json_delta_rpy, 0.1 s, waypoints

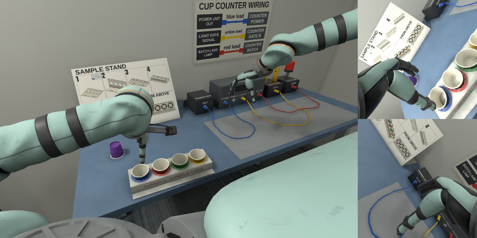R 540 -261 167, 0 0 -100, 97 26 0, 81, tips 12 -11 103, 18 89 104, 3 89 106. L 453 147 122, 5 8 -100, -98 19 -3, 72, tips 13 3 105, 18 -82 106, 3 -81 105. Base. Camera 53 185 444, 80 -31 -51, -38 -93 -4

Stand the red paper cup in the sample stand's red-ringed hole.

{"right": {"position": {"x": 0.0, "y": -0.4, "z": -0.1}, "rotation": {"roll": -0.3, "pitch": -0.1, "yaw": 0.1}, "thumb": {"thumb_x": 0.0, "thumb_y": 0.4, "thumb_z": 0.9}, "index": {"index_x": 0.0, "index_y": 0.2, "index_z": 0.3}, "middle": {"middle_x": 0.0, "middle_y": -0.1, "middle_z": -0.1}}, "left": {"position": {"x": 5.9, "y": 40.8, "z": 20.0}, "rotation": {"roll": 0.3, "pitch": -0.1, "yaw": 0.3}, "grip": 0.97, "thumb": {"thumb_x": 0.0, "thumb_y": 3.8, "thumb_z": 0.0}, "index": {"index_x": 0.0, "index_y": -3.8, "index_z": 0.0}, "middle": {"middle_x": 0.0, "middle_y": -4.7, "middle_z": 0.0}}, "base": {"forward": -0.1, "left": -0.1, "turn_left": 0.0}}
